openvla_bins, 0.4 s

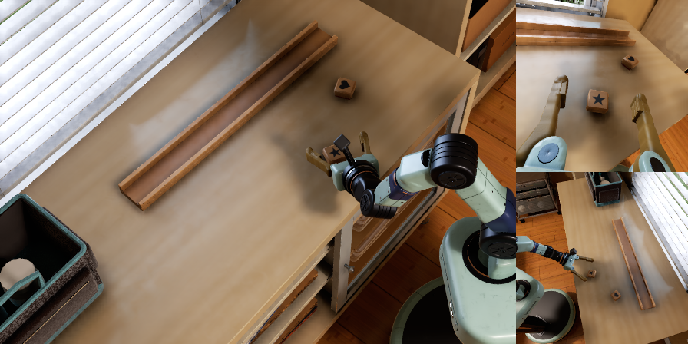R 161 -49 1739, -25 -48 84, 95 -29 12, 100. Camera 1510, -5 -54 -84

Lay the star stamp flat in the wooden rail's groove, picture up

127 135 153 128 128 127 194
